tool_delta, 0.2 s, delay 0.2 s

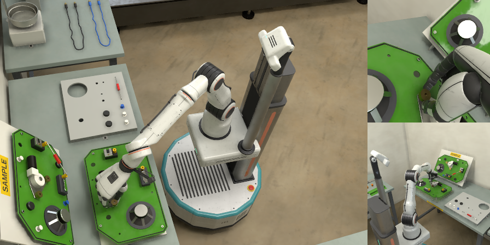R -145 1551 719, 0 100 0, -80 0 -60, 6, tips 12 48 175, 25 87 178, 10 63 98, -14 59 88, -31 57 79. Base. Camera 1601, 8 80 59, 100 -9 0

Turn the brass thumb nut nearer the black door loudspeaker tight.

R501499499500500500502t510496501i498502500m500500499r500500500l500500500 B500500500
